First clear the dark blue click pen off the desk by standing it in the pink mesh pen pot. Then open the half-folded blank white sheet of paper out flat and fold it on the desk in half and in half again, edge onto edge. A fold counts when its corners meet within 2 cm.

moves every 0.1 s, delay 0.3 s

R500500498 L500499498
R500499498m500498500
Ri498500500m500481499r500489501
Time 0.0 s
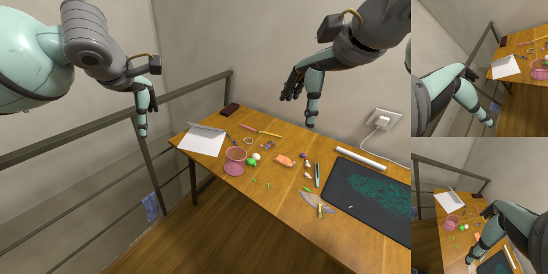C539 R553546334500600500496500600096t515488623i521606624m504606625r487607622e626532284 L467557340500600500503500400096t515512623i521394624m504394625r487393622e390530293

Ri496500500m500456485r500458494
Ri495500500m502445462r502437467
Rm502458456r503449447
Ri498500500m502482469r502477457
Rr501496479
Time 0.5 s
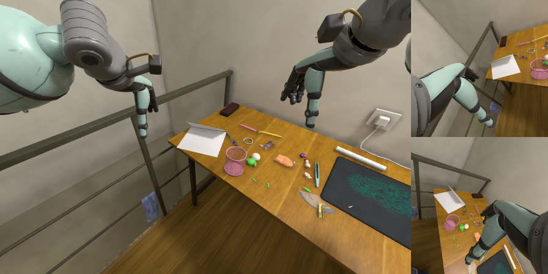C539 R553546334500600500496500600080t515488623i517606624m504562610r488563614e626532284 L467557340500600500503500400096t515512623i521394624m504394625r487393622e390530293

Rm500499494r500499493
Rm500500495r500500495
hold
R498500499500501501500
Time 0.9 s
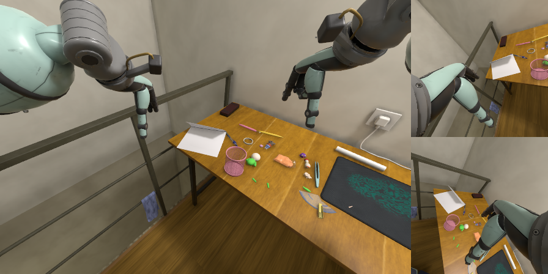C539 R553546334500600500496500600071t515488623i516605624m506544578r490539570e626532284 L467557340500600500503500400096t515512623i521394624m504394625r487393622e390530293

R497500500499502502500
R495501501497503504500 L500500499
R493502501496505506500e495502507
R492503502496506508500e495501506
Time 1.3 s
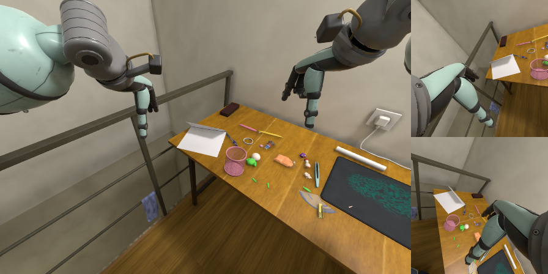C539 R553546334499600499497501600072t515488623i516605624m506544574r490540566e626532285 L467557340500600500503500400096t515512623i521394624m504394625r487393622e390530293

R490503503495508509500e494500507
R488505504494509510500e492501509
R486505506493511512500e491501510
R485505507491513513500e490500511
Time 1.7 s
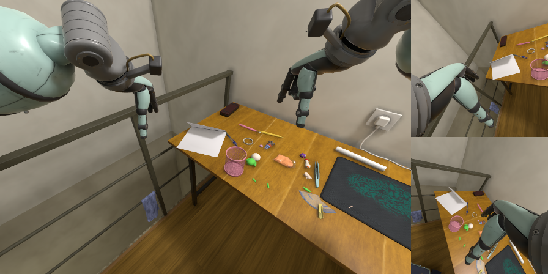C539 R549548335488599493505507600072t515488623i516605624m506544574r490540566e625532286 L467557340500600500503500400096t515512623i521394624m504394625r487393622e390530293

R485505507490515514500e490501511
R484506508489516515500e489503512
R482507509488518515500e489501512
R482507511487521515500e487499513
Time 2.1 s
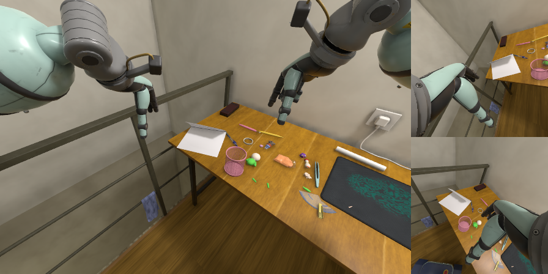C539 R542550338469594485521522595072t515488623i516605624m506544574r490540566e623531288 L467557340500600500503500400096t515512623i521394624m504394625r487393622e390530293

R482506513486523515500e488499512
R482507514485524516500e486500513
R483507515484526515500e486500513
R484508517483528515500e484499514
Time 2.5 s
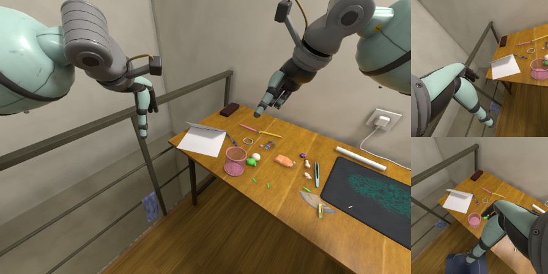C539 R534553343445581481539546580072t515488623i516605624m506544574r490540566e619530291 L467557340500600500503500400096t515512623i521394624m504394625r487393622e390530293

R485508519482530515500e485499513
R486509520482532514500e484498513
R488509521481534513500e482497514
R490510522480535512500e482499514
